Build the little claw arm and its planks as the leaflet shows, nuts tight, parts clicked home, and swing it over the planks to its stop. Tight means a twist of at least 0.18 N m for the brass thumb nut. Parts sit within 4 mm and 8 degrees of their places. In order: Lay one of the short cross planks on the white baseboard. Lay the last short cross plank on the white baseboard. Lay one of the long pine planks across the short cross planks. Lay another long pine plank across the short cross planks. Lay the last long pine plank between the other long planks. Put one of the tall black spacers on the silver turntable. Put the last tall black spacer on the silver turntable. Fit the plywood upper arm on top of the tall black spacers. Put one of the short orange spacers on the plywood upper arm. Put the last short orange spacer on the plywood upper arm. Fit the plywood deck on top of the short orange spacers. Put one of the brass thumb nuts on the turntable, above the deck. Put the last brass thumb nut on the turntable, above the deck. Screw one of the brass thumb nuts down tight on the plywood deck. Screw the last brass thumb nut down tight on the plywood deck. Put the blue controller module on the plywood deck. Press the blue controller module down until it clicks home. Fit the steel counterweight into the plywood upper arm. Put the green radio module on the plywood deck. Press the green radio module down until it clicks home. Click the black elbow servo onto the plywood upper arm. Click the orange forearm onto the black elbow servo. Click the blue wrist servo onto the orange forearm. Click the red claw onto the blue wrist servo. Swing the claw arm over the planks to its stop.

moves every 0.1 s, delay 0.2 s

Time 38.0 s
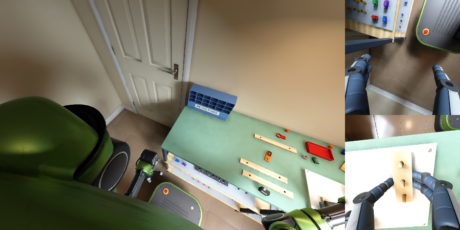C553 R697684242499600500411499546038t500473645i512528647m488528646e600645228 L467718296508597524469526409126t500575645i512426647m488426647e441643218

R513486550528523490500
R515488554531526490500t500496500i500502500m500502500
R517486554532527491500t500498500
R516484553532527492500i500501500
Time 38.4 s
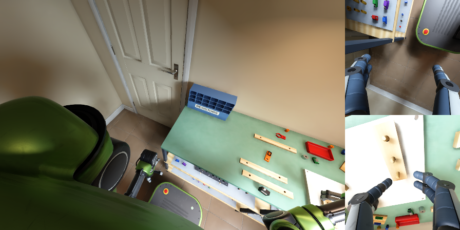C553 R701678256512596524423494563047t500468645i512532646m488532646e601644230 L467718296508597524469526409126t500575645i512426647m488426647e441643218

R517480550532527493500
R517478547532527494500
R517477543532527496500
R516476540532527497500
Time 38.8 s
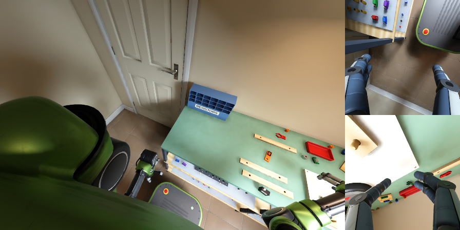C553 R708672275532580550445473579048t500467645i512533646m488532646e601643232 L467718296508597524469526409126t500575645i512426647m488426647e441643218

R515476536532527498500
R515476532532528499500t500499500
R514477528532528501500
R513478524532528502500
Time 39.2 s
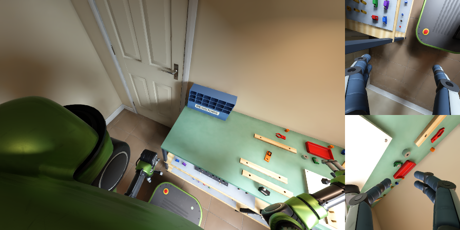C553 R714664289553557563469444577049t500467645i512533646m488532646e602642235 L467718296508597524469526409126t500575645i512426647m488426647e441643218

R512480520532528503500
R511481518532528504500
R510483514531528505500
R508486512531528507500
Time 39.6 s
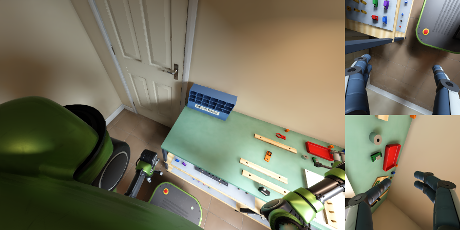C553 R719657298573535559494418557049t500466645i512533646m488532646e602641238 L467718296508597524469526409126t500575645i512426647m488426647e441643218

R506490509530528508500
R505493508530528509500
R503496507530528510500
R501499505530528511500
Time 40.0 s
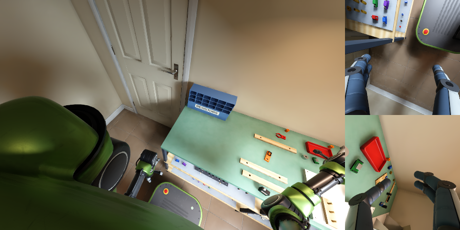C553 R723652302588524542515404522049t500466645i512533646m488532646e603640242 L467718296508597524469526409126t500575645i512426647m488426647e441643218

R498503505529528512500
R495505505528528513500
R493508506528528515500
R490510506527528516500
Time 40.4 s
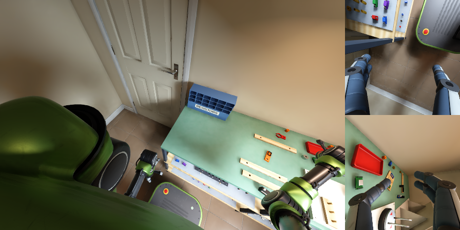C553 R724653303595525519529406480049t500466645i512533646m488532646e604638245 L467718296508597524469526409126t500575645i512426647m488426647e441643218

R487514507527528517500
R484515508526528517500
R481517511525528518500
R478518512525528519500
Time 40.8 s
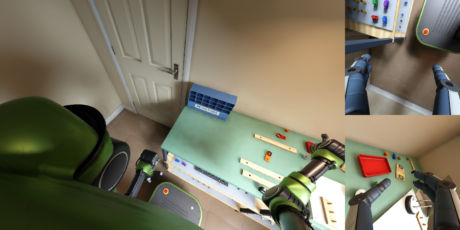C553 R721657305591541498532425442049t500466645i512533646m488532646e605636249 L467718295508597524469526409126t500575645i512426647m488426647e441643218

R476519515524528520500
R473519517524528521500
R471518520523528522500
R468518522522528522500
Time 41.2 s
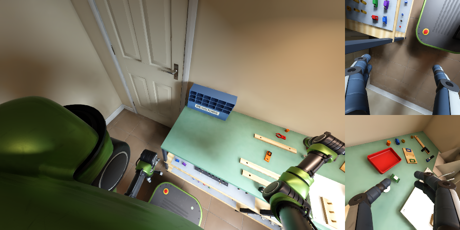C553 R713664309576563484521453414049t500466645i512533646m488532646e606633253 L467718295508597524469526409126t500575645i512426647m488426647e441643218

R466516525521528523500
R464515527520528524500
R463511529520528525500
R461510531519528525500
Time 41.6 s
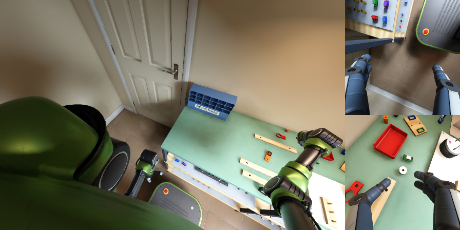C553 R702672317550584482499480402049t500466645i512533646m488532646e607630257 L467718295508597524469526409126t500575645i512426647m488426647e441643218

R461508532518528526500
R463507532517527525500
R470508527514521520500
R478510520509515514500
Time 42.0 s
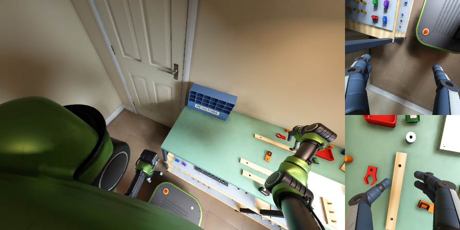C553 R688676328518598491469496405049t500466645i512533646m488532646e608626261 L467718295508597524469526409126t500575645i512426647m488426647e441643218

R487508511505508508500
hold
hold
hold
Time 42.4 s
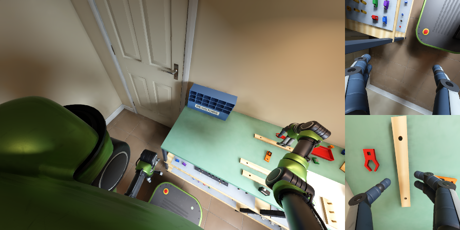C553 R681679335500600500454500411049t500466645i512533646m488532646e608625262 L467718295508597524469526409126t500575645i512426647m488426647e441643217

hold
R499509497
R499519496500499499500
R499524496
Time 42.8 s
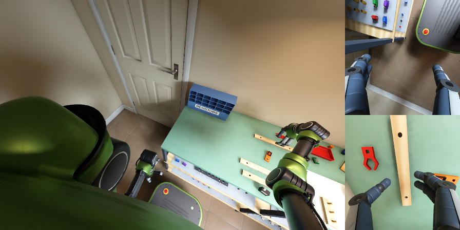C553 R681679335500600500453500412049t500466645i512533646m488532646e608625262 L467718295508597524469526409126t500575645i512426647m488426647e441643218

R500521497
R500517498
R499513499
R499507500
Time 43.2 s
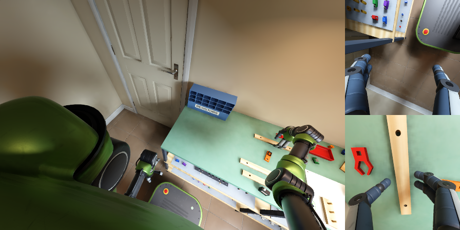C553 R681688334500600500454500411049t500466645i512533646m488532646e607626261 L467718295508597524469526409126t500575645i512426647m488426647e441643218

hold
hold
Rt500503500i500496500m500496500
Rt500504500i500495500
Rm500496500
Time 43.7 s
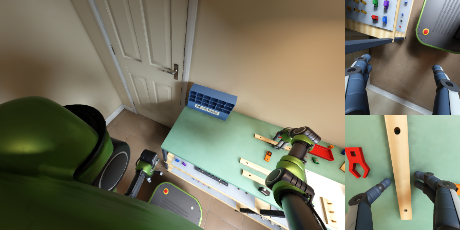C553 R681690334500600500454500411049t500466645i512533646m488532646e608626261 L467718295508597524469526409126t500575645i512426647m488426647e441643218

Rt500504500i500495500m500496500
Rt500504500i500495500m500496500
Ri500495500m500496500
Rt500504500i500495500m500496500
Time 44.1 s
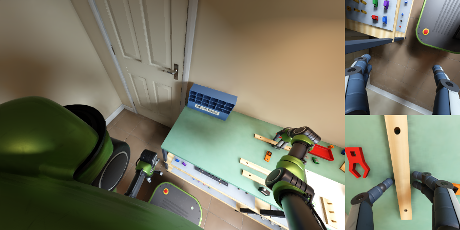C553 R681690334500600500454500411039t500471645i512527646m488527646e608626261 L467718295508597524469526409126t500575645i512426647m488426647e441643218

Ri500495500m500496500
Rt500504500i500495500m500496500
Ri500495500m500496500
Rt500499500i500501500m500496500
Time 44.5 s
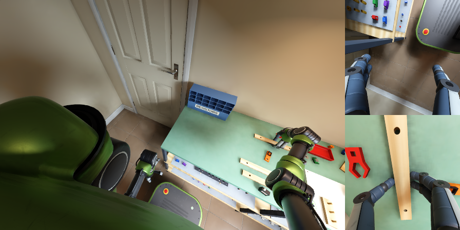C553 R681690334500600500454500411030t500475645i512522647m488523646e608626261 L467718295508597524469526409126t500575645i512426647m488426647e441643218

R499500499t500502499i500497499m500498499
Rt500510497i500492498m500494498
Rt500517494i500487496m500489496
Rt500518494i500486496m500488496
Rm500487496
hold
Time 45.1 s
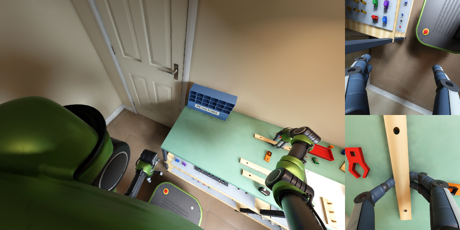C553 R681690334500600500454500411027t500477644i512521646m488521646e608626261 L467718295508597524469526409126t500575645i512426647m488426647e441643218

hold
R500488489
R501479477
R503474458
R503478443
